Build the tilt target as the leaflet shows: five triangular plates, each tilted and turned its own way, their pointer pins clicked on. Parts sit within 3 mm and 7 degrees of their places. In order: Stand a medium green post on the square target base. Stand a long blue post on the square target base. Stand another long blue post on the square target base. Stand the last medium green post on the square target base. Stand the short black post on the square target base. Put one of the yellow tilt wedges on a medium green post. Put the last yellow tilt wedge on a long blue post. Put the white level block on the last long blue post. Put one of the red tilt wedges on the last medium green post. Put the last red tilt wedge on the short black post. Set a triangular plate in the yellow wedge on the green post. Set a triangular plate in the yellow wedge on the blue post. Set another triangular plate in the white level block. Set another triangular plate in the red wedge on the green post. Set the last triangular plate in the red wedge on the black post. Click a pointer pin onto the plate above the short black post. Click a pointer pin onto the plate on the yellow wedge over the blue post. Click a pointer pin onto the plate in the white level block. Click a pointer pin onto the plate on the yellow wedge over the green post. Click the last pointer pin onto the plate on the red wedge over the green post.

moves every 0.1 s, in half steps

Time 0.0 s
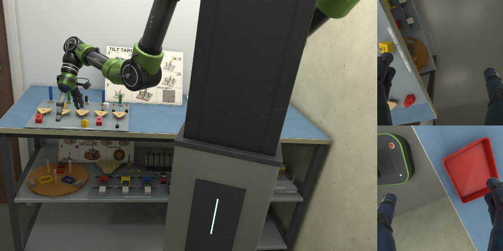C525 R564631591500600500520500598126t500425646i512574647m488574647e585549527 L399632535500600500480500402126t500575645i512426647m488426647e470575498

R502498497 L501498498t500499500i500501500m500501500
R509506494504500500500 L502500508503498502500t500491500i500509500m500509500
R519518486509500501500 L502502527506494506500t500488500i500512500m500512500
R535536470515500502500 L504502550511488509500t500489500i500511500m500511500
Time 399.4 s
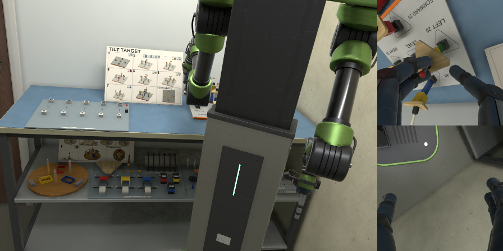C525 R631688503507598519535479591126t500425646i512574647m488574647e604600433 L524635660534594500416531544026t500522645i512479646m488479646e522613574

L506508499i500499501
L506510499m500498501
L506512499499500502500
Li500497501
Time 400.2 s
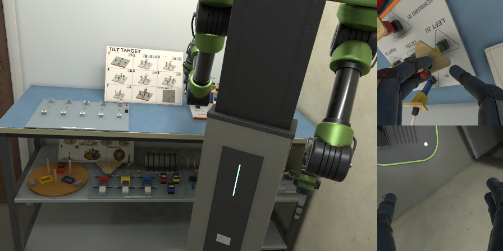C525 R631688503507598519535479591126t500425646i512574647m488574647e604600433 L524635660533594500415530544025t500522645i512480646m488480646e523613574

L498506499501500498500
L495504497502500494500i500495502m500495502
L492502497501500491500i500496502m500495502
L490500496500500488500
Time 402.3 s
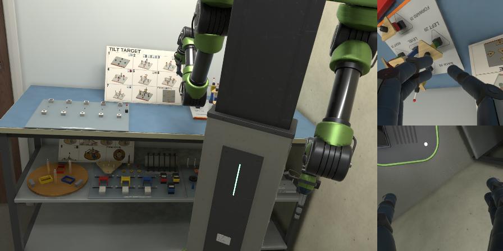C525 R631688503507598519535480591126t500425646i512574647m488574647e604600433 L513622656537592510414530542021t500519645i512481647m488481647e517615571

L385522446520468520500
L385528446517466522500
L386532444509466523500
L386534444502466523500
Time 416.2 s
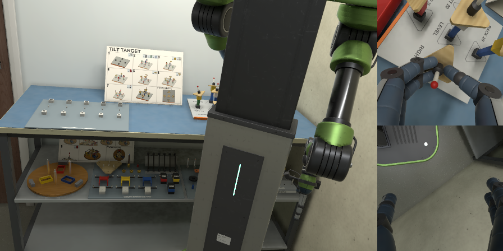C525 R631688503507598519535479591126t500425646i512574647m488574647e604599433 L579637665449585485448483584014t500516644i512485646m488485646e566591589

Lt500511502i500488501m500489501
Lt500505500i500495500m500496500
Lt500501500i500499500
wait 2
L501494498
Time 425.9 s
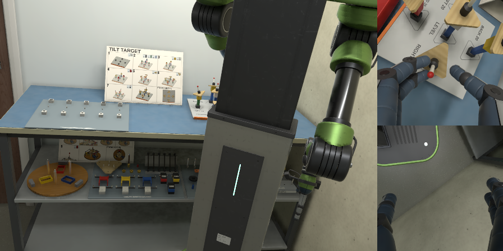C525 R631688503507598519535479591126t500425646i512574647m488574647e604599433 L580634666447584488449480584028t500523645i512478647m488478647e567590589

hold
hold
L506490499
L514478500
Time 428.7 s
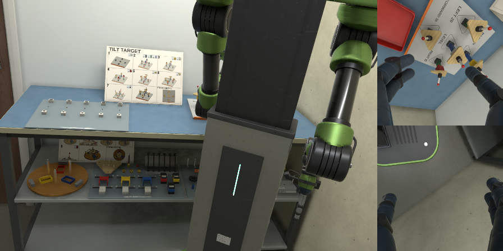C525 R631688503507598519535479591126t500425646i512574647m488574647e604600433 L553606636505597525443482580074t500546645i512455647m488455647e535619556

hold
hold
hold
hold
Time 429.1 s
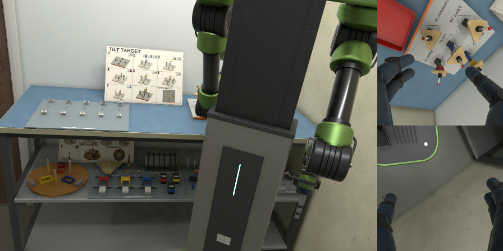C525 R631688503507598519535479591126t500425646i512574647m488574647e604600433 L553606636505597525443482580074t500546645i512455647m488455647e535619556

done
